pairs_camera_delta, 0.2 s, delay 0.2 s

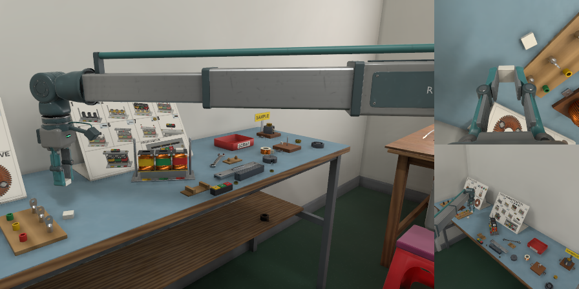R -390 84 812, -1 96 27, -13 26 -96, 23. Base. Camera 384, 1 -97 -26

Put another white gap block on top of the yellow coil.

position x=+43 y=-80 z=+43 rotation rx=-0.1 ry=-4.1 rz=-1.0 grip=-13 | base forward=+0 left=+0 turn_left=+0.0
